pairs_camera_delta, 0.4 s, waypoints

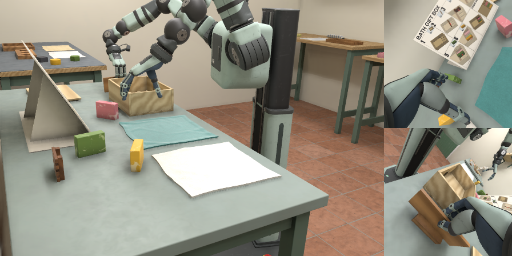R -321 -222 1648, -2 94 34, 46 31 -83, 0, tips 14 30 104, 23 42 105, 4 44 105, -10 43 103. L -141 -93 1029, -2 94 34, 98 -4 17, 81, tips 13 10 103, 18 -89 104, 3 -89 105, -11 -90 102. Base. Camera 423, 2 -94 -34

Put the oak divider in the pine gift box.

R: position x=+3 y=-47 z=-20 grip=-1 thumb thumb_x=+2 thumb_y=+24 thumb_z=-11 index index_x=-6 index_y=-13 index_z=-7 middle middle_x=+0 middle_y=-5 middle_z=-2 ring ring_x=+1 ring_y=-5 ring_z=-2 | L: position x=+0 y=+0 z=+0 rotation rx=+0.0 ry=+0.0 rz=+0.1 | base forward=+0 left=+0 turn_left=+0.0
